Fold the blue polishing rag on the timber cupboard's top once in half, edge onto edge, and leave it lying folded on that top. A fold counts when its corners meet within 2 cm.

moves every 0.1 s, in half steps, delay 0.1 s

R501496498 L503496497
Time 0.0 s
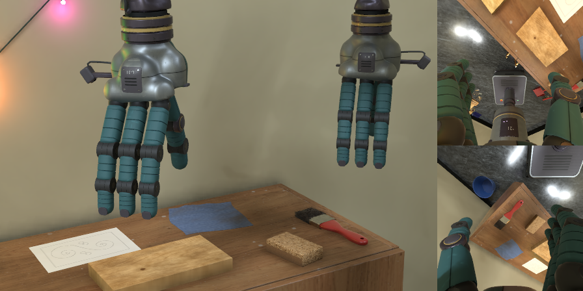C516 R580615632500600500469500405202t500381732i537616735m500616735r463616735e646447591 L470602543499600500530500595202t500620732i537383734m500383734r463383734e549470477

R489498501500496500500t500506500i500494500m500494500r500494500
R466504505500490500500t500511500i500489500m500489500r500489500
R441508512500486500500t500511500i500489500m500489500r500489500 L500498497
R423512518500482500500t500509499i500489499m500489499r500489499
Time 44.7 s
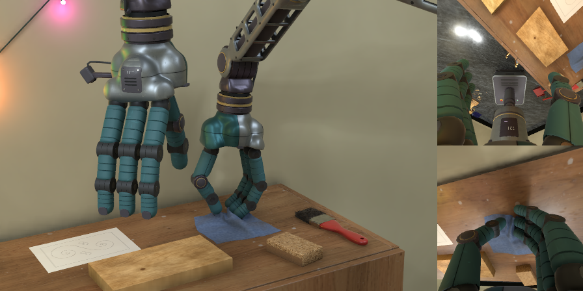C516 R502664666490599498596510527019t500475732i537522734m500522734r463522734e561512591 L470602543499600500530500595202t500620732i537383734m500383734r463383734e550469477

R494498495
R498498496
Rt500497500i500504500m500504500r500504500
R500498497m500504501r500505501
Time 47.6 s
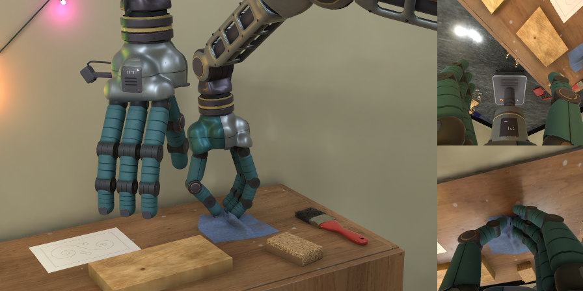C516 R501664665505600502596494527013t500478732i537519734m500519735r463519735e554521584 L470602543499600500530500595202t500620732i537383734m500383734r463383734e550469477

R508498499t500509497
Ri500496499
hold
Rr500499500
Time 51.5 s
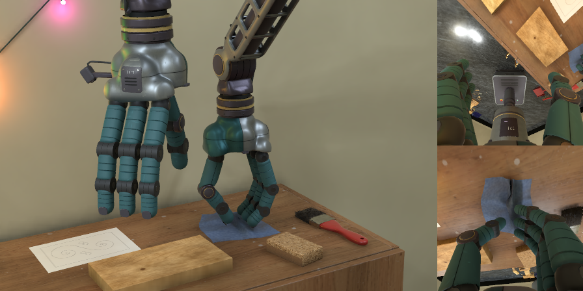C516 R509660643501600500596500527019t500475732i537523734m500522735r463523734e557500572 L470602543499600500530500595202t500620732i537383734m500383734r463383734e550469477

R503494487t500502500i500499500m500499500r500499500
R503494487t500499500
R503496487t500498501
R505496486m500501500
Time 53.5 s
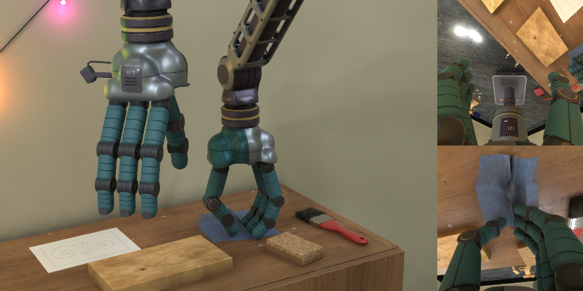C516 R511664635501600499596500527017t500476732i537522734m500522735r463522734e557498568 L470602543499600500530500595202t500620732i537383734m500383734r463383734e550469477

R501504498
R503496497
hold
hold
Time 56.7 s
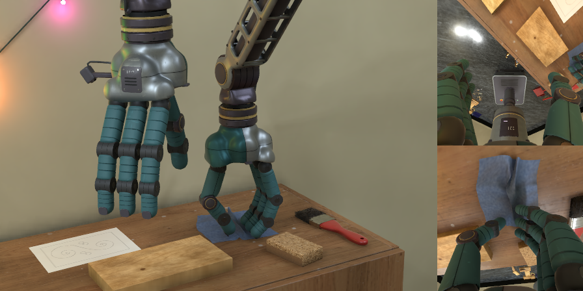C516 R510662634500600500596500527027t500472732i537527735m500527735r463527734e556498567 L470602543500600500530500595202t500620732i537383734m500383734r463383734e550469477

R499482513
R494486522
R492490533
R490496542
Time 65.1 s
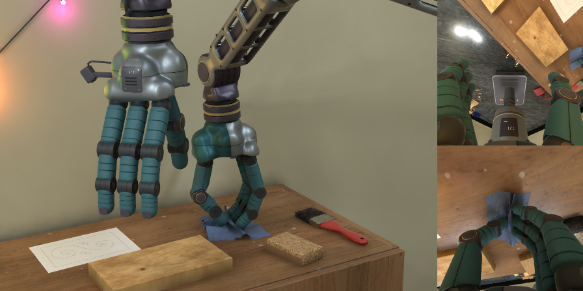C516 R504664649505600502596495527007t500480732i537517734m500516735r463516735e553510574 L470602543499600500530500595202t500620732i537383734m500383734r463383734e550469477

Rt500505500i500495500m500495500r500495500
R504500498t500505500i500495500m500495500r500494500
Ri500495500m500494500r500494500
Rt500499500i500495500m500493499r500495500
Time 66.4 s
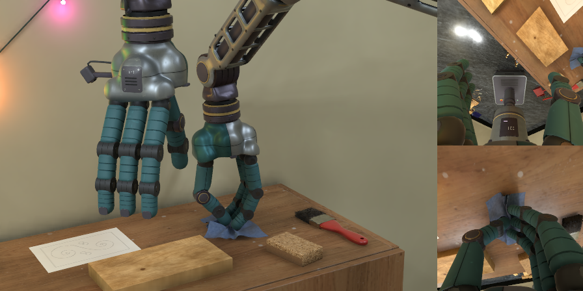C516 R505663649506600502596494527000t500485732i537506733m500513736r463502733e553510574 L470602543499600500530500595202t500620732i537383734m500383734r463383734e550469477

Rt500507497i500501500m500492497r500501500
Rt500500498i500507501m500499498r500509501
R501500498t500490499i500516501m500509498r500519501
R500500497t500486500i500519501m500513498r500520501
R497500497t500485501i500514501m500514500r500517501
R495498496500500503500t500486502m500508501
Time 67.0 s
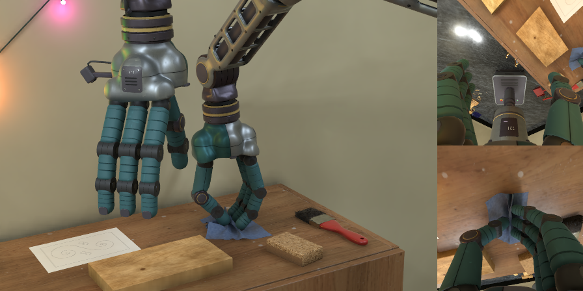C516 R505664649506600502596493527010t500481730i537519734m500519734r463517734e553511574 L470602543499600500530500595202t500620732i537383734m500383734r463383734e550469477

R495500496t500489502
R495500496t500491502
R494500495499500502500t500492502
hold
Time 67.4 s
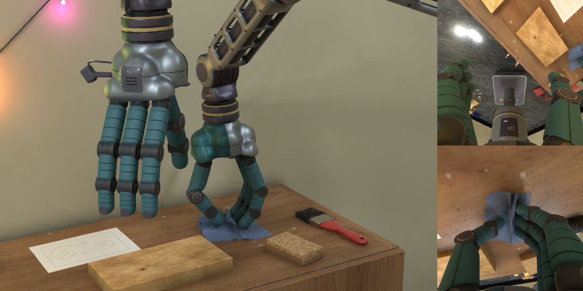C516 R503664649505600502596495527028t500470731i537526735m500527735r463526735e553511574 L470602543499600500530500595202t500620732i537383734m500383734r463383734e550469477

R500500497t500498501i500499500m500498500r500499500
Rt500504499i500498499m500497499r500497499
Rt500507498i500496499m500495498r500496499
Rt500507498
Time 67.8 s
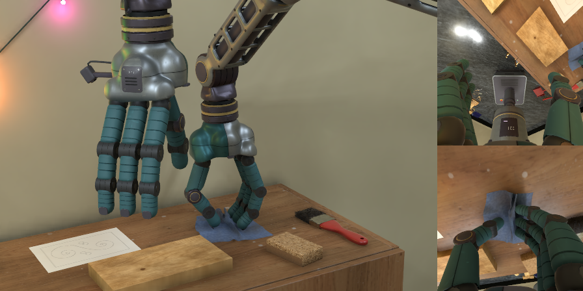C516 R502664649504600501596496527028t500469731i537525734m500525735r463525735e553511574 L470602543499600500530500595202t500620732i537383734m500383734r463383734e550469477

R503500497
R503498497502500501500t500502500m500499500
Rt500499501
Rm500500501
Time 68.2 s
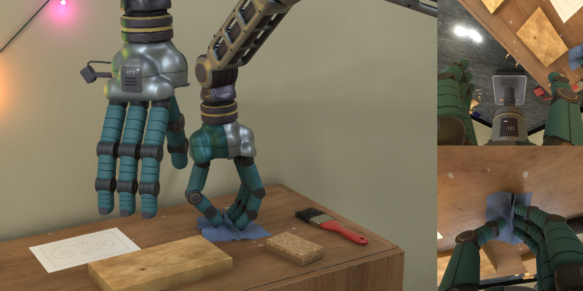C516 R502664649504600501596496527018t500475729i537522734m500522733r463522734e553511574 L470602543499600500530500595202t500620732i537383734m500383734r463383734e550469477

Rt500498501
Rt500498501i500501500
Rt500497501m500501500
R503498497499500504500t500499501i500500501m500499500
R506496500496500517500t500502500i500498500r500498500
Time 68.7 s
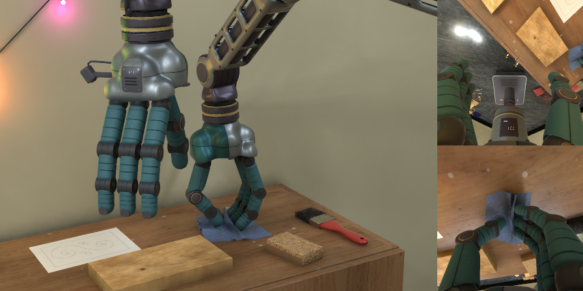C516 R502664649503600501596496527019t500475730i537523734m500522734r463522734e553510574 L470602543499600500530500595202t500620732i537383734m500383734r463383734e550469477

R510496501494500522500t500504499i500497499m500497499r500497499
R511496502i500497499
R504498498498500499500t500504499i500498500m500498500r500498500
R498498496502500489500t500499502i500500501m500501501r500501501
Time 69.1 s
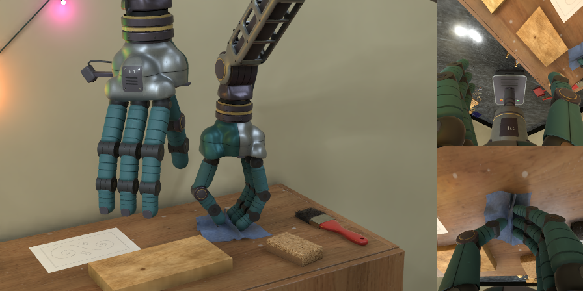C516 R504664649493600499596507527014t500478729i537520733m500520733r463520733e559504580 L470602543499600500530500595202t500620732i537383734m500383734r463383734e550469477

Rt500497502i500502501m500502501r500502501 L500498497
R500498497t500500501i500500501m500500501r500500501
Rt500505498i500498499m500497499r500497499
R501496498
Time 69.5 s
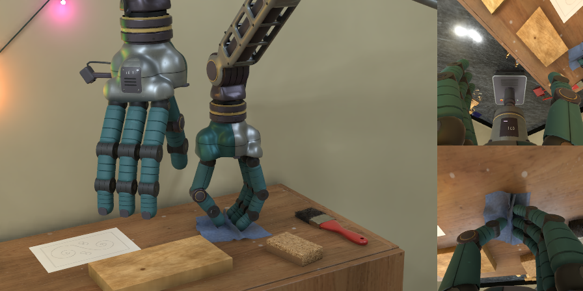C516 R503664649498600500596502527014t500477731i537520734m500519734r463520734e556506577 L470602543500600500530500595202t500620732i537383734m500383734r463383734e550469477

Rt500505498
Ri500499500
Rm500499500r500499500
R503494497t500501500
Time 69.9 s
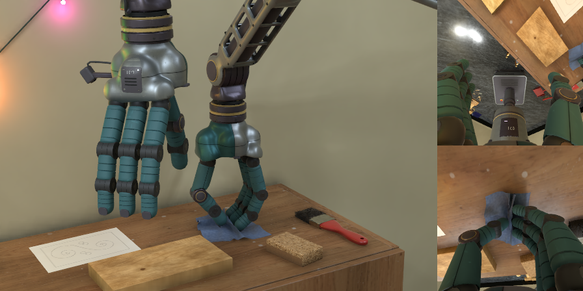C516 R503664649498600500596502527007t500482729i537518733m500517733r463518733e556507577 L470602543499600500530500595202t500620732i537383734m500383734r463383734e550469477

Ri500499500
hold
Rt500500501
R501496498501500496500t500499501i500500501r500500501
R503498497502500491500
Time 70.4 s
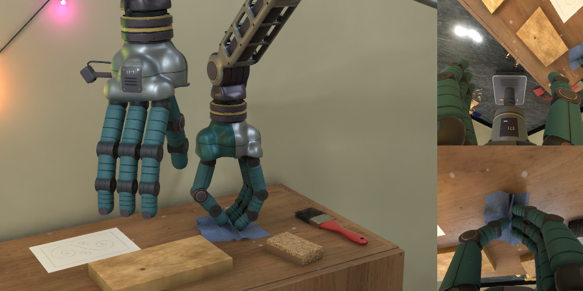C516 R503664649498600500596502527006t500482729i537517733m500517733r463517733e556506577 L470602543499600500530500595202t500620732i537383734m500383734r463383734e550469477

R503498497504500490500
R504498498504500493500t500501500i500499500m500499501r500499500
R506498500
R506498500
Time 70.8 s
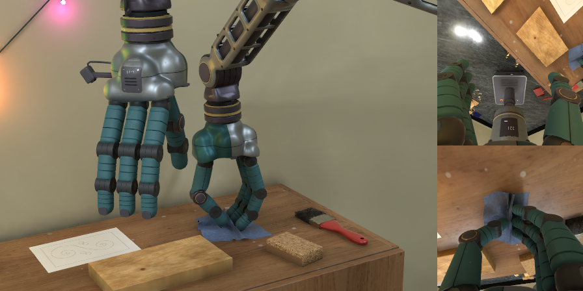C516 R504664649504600501596496527006t500482730i537517734m500516733r463517734e554510574 L470602543499600500530500595202t500620732i537383734m500383734r463383734e550469477

R506498500i500499500m500499500r500499500
hold
Ri500499500r500499500
R501496498t500501500m500499500
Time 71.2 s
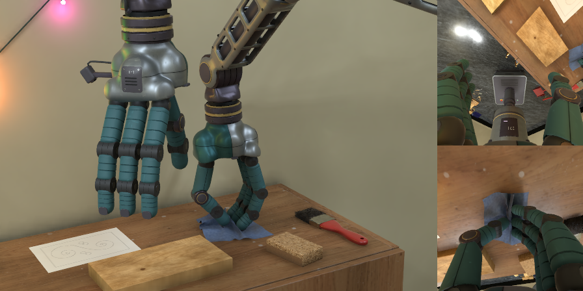C516 R504664649504600502596496527004t500483730i537516734m500515734r463516734e554509574 L470602543499600500530500595202t500620732i537383734m500383734r463383734e550469477

hold
Rr500499500
Ri500499500
Rm500499500
R501494498501500496500t500499501i500500501m500501500
R501492498503500487500t500495501i500504500m500504500r500504500
R503492497503500484500t500491502i500508501m500509501r500508501
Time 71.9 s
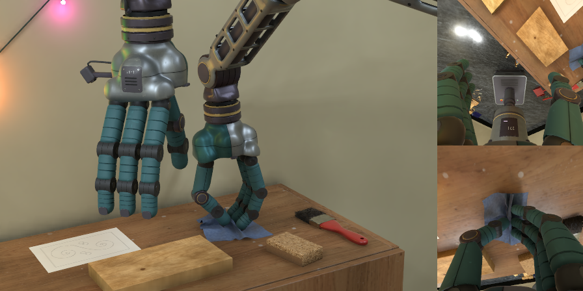C516 R505664649507600502596493527003t500483730i537515734m500515734r463515734e553510574 L470602543499600500530500595202t500620732i537383734m500383734r463383734e550469477

R505494497502500489500t500491502i500509501m500509501r500509501
R508496499i500506501
R510498501500500503500t500494501i500503500
R511500499498500511500t500495501
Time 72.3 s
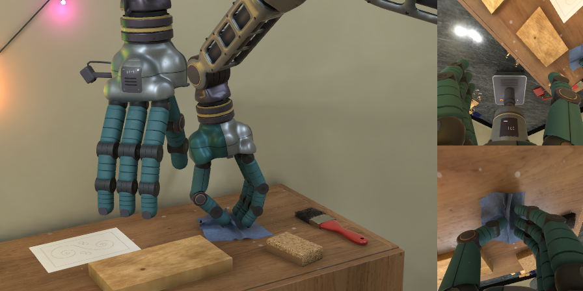C516 R506663650513599503595487527019t500476731i537524735m500524735r463524735e551514572 L470602543499600500530500595202t500620732i537383734m500383734r463383734e550469477

R510504501496500520500t500495501 L501498498
R508502499494500519500
R506500500496500510500t500495502
hold
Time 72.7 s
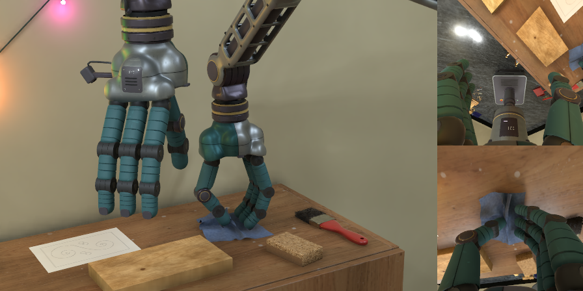C516 R507664650501600500596499527023t500473731i537524734m500524735r463524735e556507576 L470602543500600500530500595202t500620732i537383734m500383734r463383734e550469477

R498498496
L501496496
hold
R503500497t500498501 L503496497
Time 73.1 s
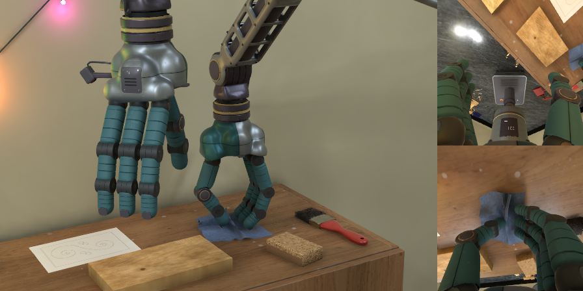C516 R507664650501600500596499527024t500472732i537524734m500524735r463524735e556506577 L470602543500600500530500595202t500620732i537383734m500383734r463383734e550469477

R500500497t500504500i500496500m500495500r500495500
R498498496t500505500i500495500
R495498496500502497500t500505500m500495500r500495500
R495498496501502496500t500505500i500495500m500495500r500495500
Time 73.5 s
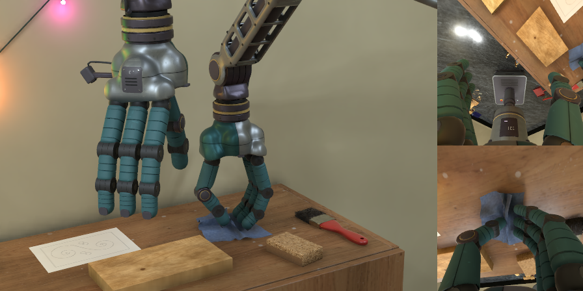C516 R506664650501600500596500527017t500475732i537521734m500520735r463520735e556506577 L470602543499600500530500595202t500620732i537383734m500383734r463383734e550469477

R495500496t500505500i500495500m500495500r500495500
R495498496t500505500i500495500m500495500r500495500
Rt500504500i500495500m500495500r500495500
Rt500504500i500495500m500495500r500495500
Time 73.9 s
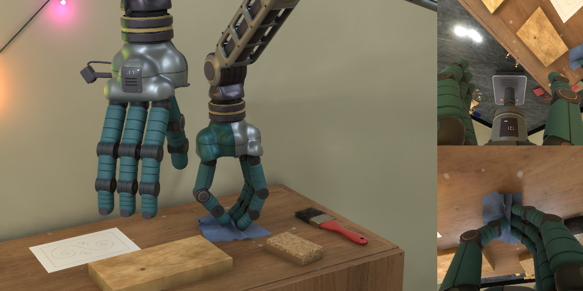C516 R505664649502600500597498526006t500481732i537515735m500515735r463515735e555508576 L470602543499600500530500595202t500620732i537383734m500383734r463383734e550469477

R501498498t500504500i500495500m500495500r500495500
Rt500504501i500495500m500494500r500494500
Rt500504501i500495500m500494500r500494500
Rt500499500i500495500m500498499
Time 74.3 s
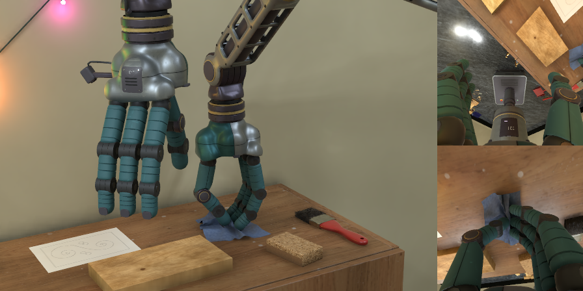C516 R505664649502600500597498526000t500484732i537510735m500511736r463509735e555508576 L470602543499600500530500595202t500620732i537383734m500383734r463383734e550469477

Rt500504498i500498499m500495498r500498499
Rt500508497i500497499m500493497r500497499
Rt500511496i500497498m500491497r500496498
hold
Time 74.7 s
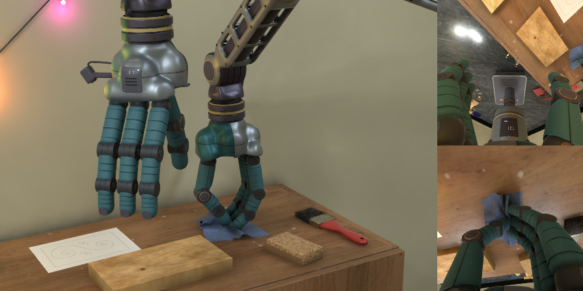C516 R505664649502600500597498526000t500484732i537506734m500511736r463505734e555508576 L470602543499600500530500595202t500620732i537383734m500383734r463383734e550469477

hold
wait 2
R503494497500498500500
R503494497502498501500
R503490500502498504500
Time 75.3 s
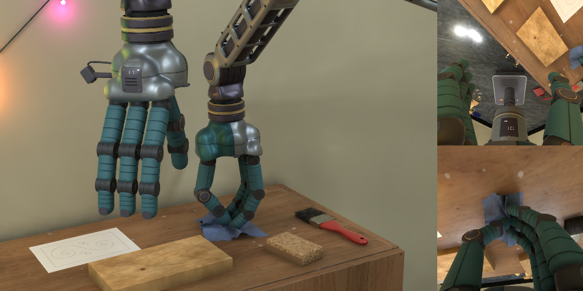C516 R505663649502600500596498527000t500484732i537504733m500512736r463502733e555508576 L470603543499600500530500595202t500620732i537383734m500383734r463383734e550469477

R501484498499500507500
R504482498498500509500
R504482498496500507500
R501482498498500509500
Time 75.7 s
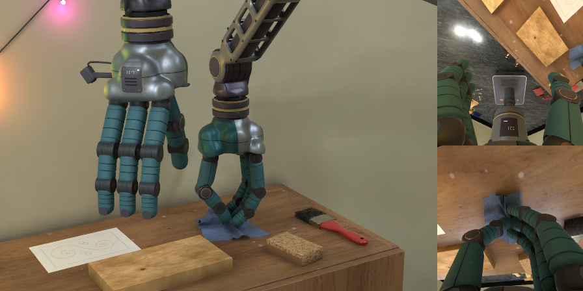C516 R505662649498600500596502527000t500485732i537504733m500512736r463502733e558504578 L470602543500600500530500595202t500620732i537383734m500383734r463383734e550469477

R501484498498500509500
hold
hold
hold
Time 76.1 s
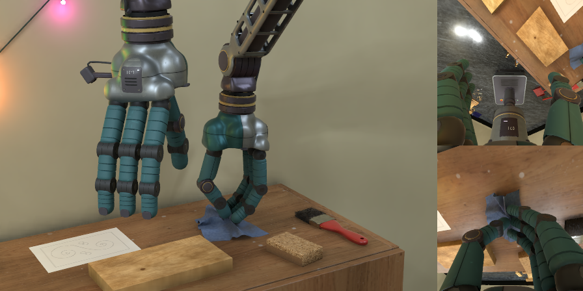C516 R505660649492600498596508527000t500485732i537504733m500512736r463502733e561500580 L470602543500600500530500595202t500620732i537383734m500383734r463383734e550469477

R501496498
hold
hold
R503492500498500509500t500509497m500491497
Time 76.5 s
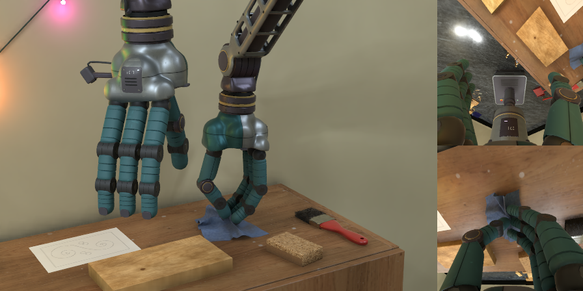C516 R505660649493600498596508527000t500485732i537504733m500512736r463502733e561500580 L470602543499600500530500595202t500620732i537383734m500383734r463383734e550469477

R504490498496500517500t500508497r500501500
R510484501493500526500
R508480499489500533500i500501501 L501496498
R510474501488500538500t500507497
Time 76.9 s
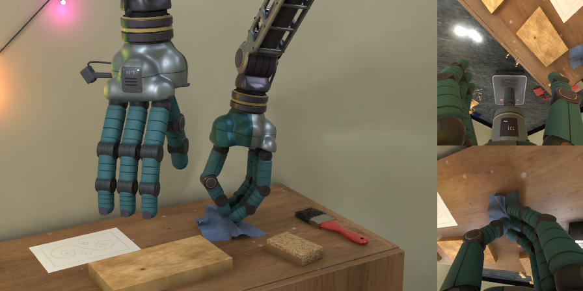C516 R505658650479598495594521527000t500485732i537504733m500512736r463503733e568494587 L470602543500600500530500595202t500620732i537383734m500383734r463383734e550469477

R511470502488502538500
R513466501490502536500
R513466503490500533500m500492497 L501496496
R511470502490500526500
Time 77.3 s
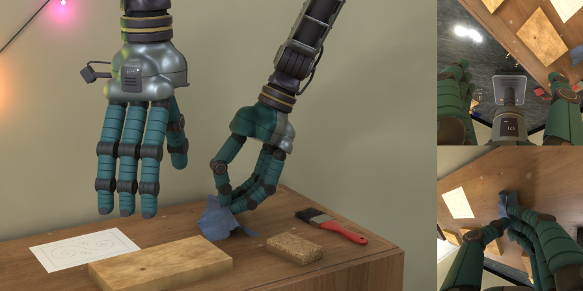C516 R507653650455589489585546524000t500485732i537505734m500512736r463503733e589487607 L470602543500600500530500595202t500620732i537383734m500383734r463383734e550470477

R507478501493500518500
R503488497496498510500
L501498496
hold
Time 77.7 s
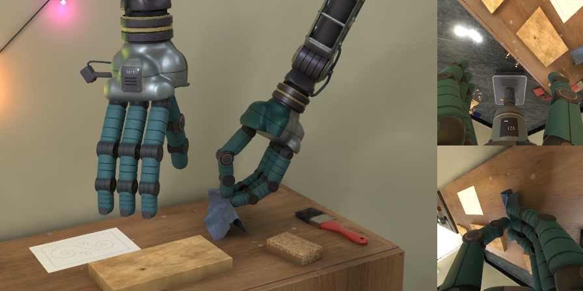C516 R507650650446583485580556523000t500485732i537505734m500512736r463503733e600486616 L470602543499600500530500595202t500620732i537383734m500383734r463383734e550470477

R501494498499500502500
hold
L501496498
hold
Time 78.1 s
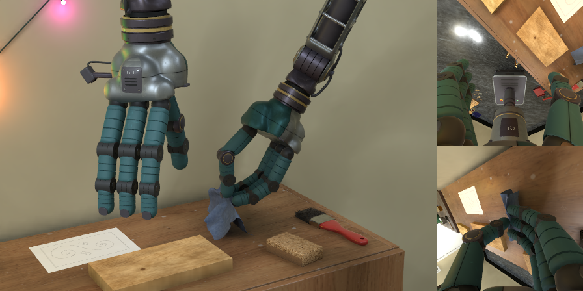C516 R508650650446583485580556522000t500485732i537505734m500512736r463503733e601487616 L470602543499600500530500595202t500620732i537383734m500383734r463383734e550469477

hold
hold
R503496497
hold
R506496500
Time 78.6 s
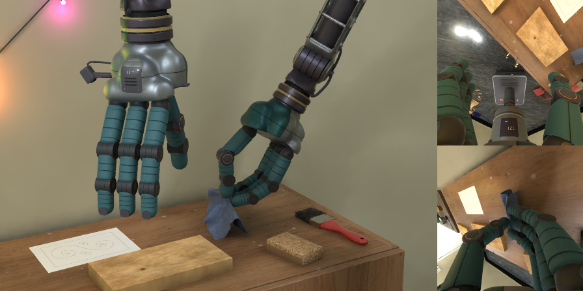C516 R507650650446583485580556522000t500485732i537505734m500512736r463503733e601487616 L470602543499600500530500595202t500620732i537383734m500383734r463383734e550470477

R510496501
R517496502
R524498503500502500500
R529500504
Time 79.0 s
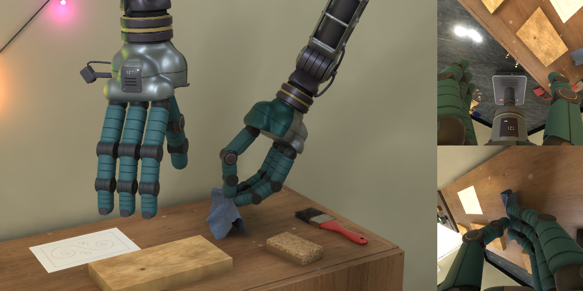C516 R510650651446583485580556522000t500485732i537505734m500512736r463503733e602486617 L470602544500600500530500595202t500620732i537383734m500383734r463383734e550470477

R530502505
R530504505
R527508505
R527512505
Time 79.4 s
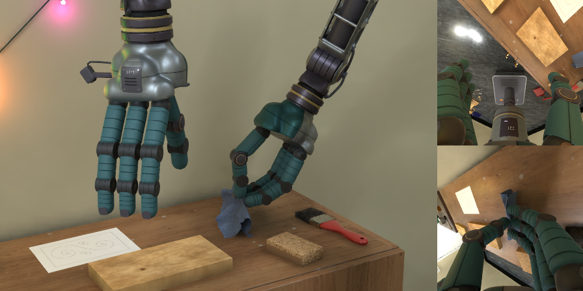C516 R516652652446583485580556522000t500485732i537505734m500512736r463503733e605486619 L470602543500600500530500595202t500620732i537383734m500383734r463383734e550470477

R526512504 L501496496
R524514503500500497500
R524514503
R521516503501500496500
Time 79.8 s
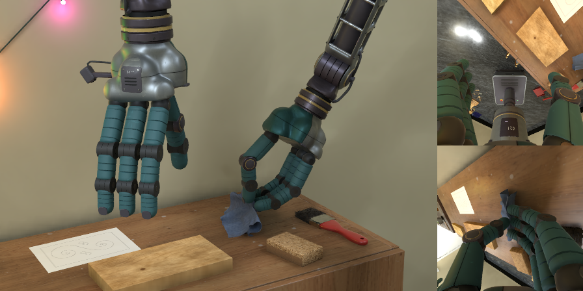C516 R521655654447583485580555522000t500485732i537505734m500512736r463503733e607488621 L470602543499600500530500595202t500620732i537383734m500383734r463383734e550469477

R523516504502500494500
R520514501502500491500
R517512502502500491500
R511510499502500494500
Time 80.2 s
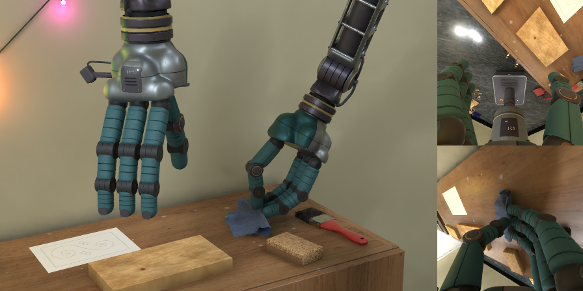C516 R526659655450586486583552522000t500485732i537505734m500512736r463503733e606489621 L470602543499600500530500595202t500620732i537383734m500383734r463383734e550469477

R511508499502500494500
R508502499
R504498498
hold
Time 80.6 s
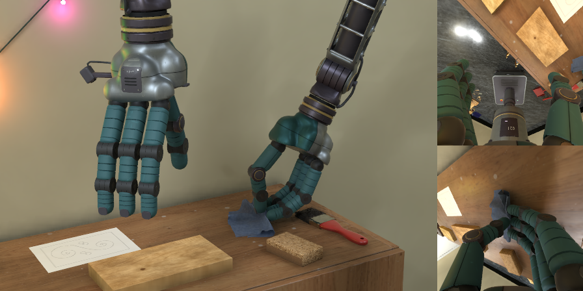C516 R528662656453587487584549523000t500485732i537505734m500512736r463503733e604489621 L470602543499600500530500595202t500620732i537383734m500383734r463383734e550469477

hold
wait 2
R500496497501500498500t500502498i500505500m500496497r500505501
R498498496503498497500t500487500i500520502m500512499r500521503
R498496496502498494500t500472500i500531501m500524498r500529501
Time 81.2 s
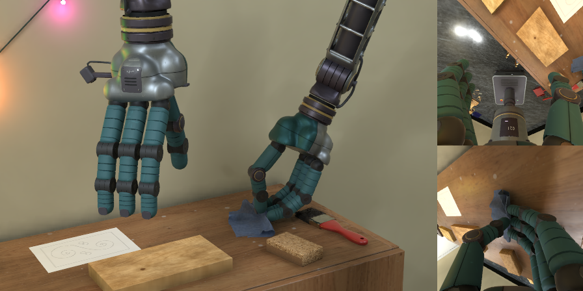C516 R527662656453588487584548523000t500485732i537506734m500512736r463504733e604489620 L470602543499600500530500595202t500620732i537383734m500383734r463383734e550469477

R501492498504500493500t500471500i500535500m500532499r500535500
R503490500502500491500t500476500i500522500m500522500r500526500
R504492498502500491500i500513500m500513500
R503494497504500490500i500508500m500508500
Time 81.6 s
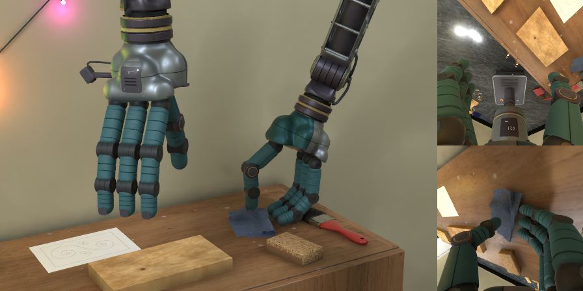C516 R527661656458590488586544524052t500458732i537539734m500539734r463538734e600488617 L470602543499600500530500595202t500620732i537383734m500383734r463383734e550469477

R503494497503500487500i500507500m500507500r500505500
R500488497503500487500i500506500r500505500
R498482496505500486500i500503501r500502500
R497476495505500486500i500499500m500499500
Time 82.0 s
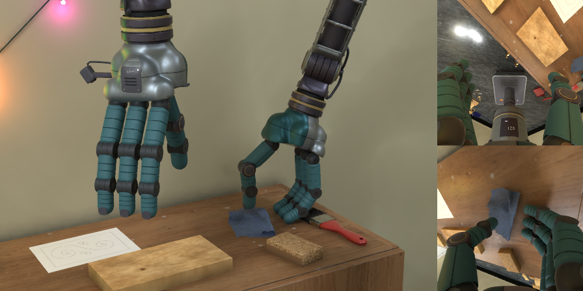C516 R528660656465593490590537525067t500452732i537547734m500547734r463546735e594486611 L470602543499600500530500595202t500620732i537383734m500383734r463383734e550469477

R492470493505500486500i500497500m500498500r500499500 L503496497
R491472495505500486500
R488474495503500487500r500499500
R480472496504500483500m500499500
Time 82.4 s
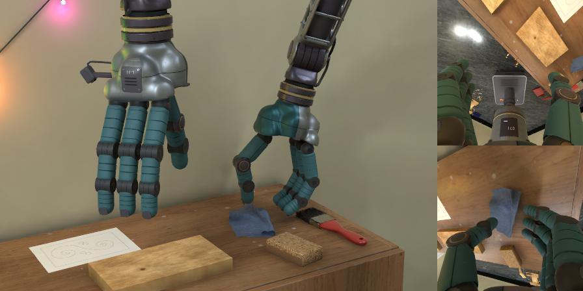C516 R527655655474596493593527526066t500452732i537546735m500546734r463546735e586483601 L470602543500600500530500595202t500620732i537383734m500383734r463383734e550469477

R473468495507498477500
R464470493508498473500
R464476493508500473500 L501498496
R470484495507500477500
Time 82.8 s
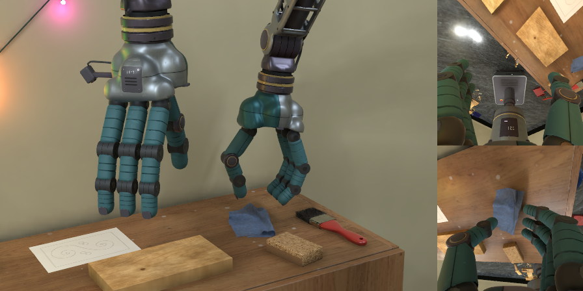C516 R522649655488599496596513527065t500452732i537545735m500546734r463546735e574486587 L470602543499600500530500595202t500620732i537383734m500383734r463383734e550469477

R480490496506498484500
hold
L503494500
hold
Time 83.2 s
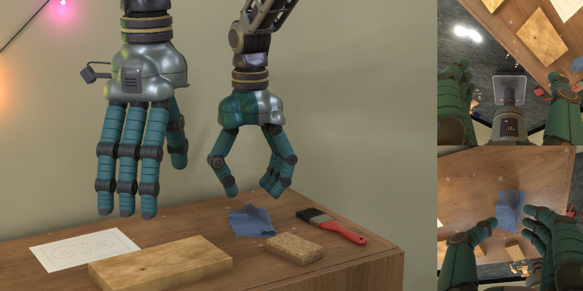C516 R518647655500600500596500527065t500452732i537545735m500545734r463546735e565492579 L470603543499600500530500595202t500620732i537383734m500383734r463383734e550469477

hold
R499498486500504500500t500503500i500497500m500498500r500497500 L501498496
R500500473501510498500t500506500i500495500m500492500r500495500
R501506459501514498500m500491500r500495500
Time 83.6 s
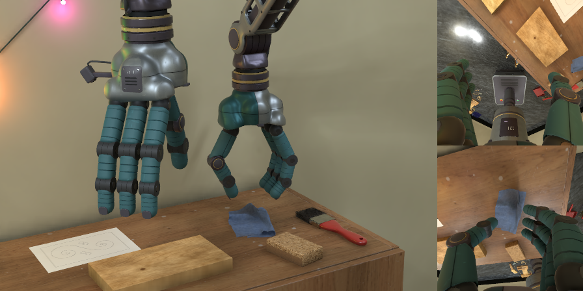C516 R517648654500600500596500526065t500452732i537545735m500545734r463545735e565491578 L470602543499600500530500595202t500620732i537383734m500383734r463383734e550469477

R502508449501518498500t500506500i500495500m500496500r500495500 L501496496
R505514446501518496500t500506500i500495500m500496500r500495500
R502520449501518496500t500504500i500495500r500495500
R500532457500514497500t500503499i500499500m500498500r500499500
